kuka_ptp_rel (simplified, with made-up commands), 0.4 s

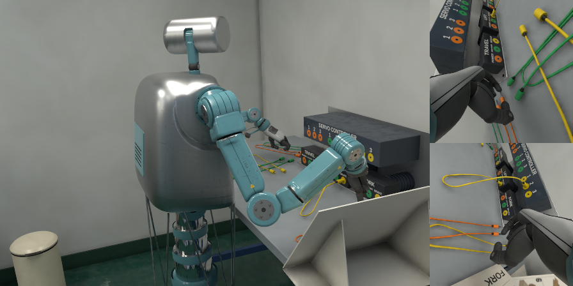R joints 14 24 22 114 48 -95 -54, 448 -378 110, 19 -18 -97, 68 73 0, 12, tips 18 28 107, 17 66 107, 6 43 74. L joints 31 44 -17 79 67 -53 -72, 583 395 52, 43 25 -87, -50 87 0, 17, tips 17 -23 107, 18 -66 108, 6 -43 75. Torso joints 319. Base. Camera -340 -1380 653, 30 92 -26, 94 -33 -7

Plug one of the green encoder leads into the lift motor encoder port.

R: GRIP(12.4)
L: PTP_REL {A1 -0.26, A2 -0.86, A3 -0.25, A4 -1.79, A5 0.30, A6 1.24, A7 -1.72}
L: GRIP(13.0)
L: SET_thumb({thumb_x -0.1, thumb_y -0.5, thumb_z -1.1})
L: SET_index({index_x -0.1, index_y -0.7, index_z -0.2})
L: SET_middle({middle_x 0.0, middle_y 0.4, middle_z 0.4})
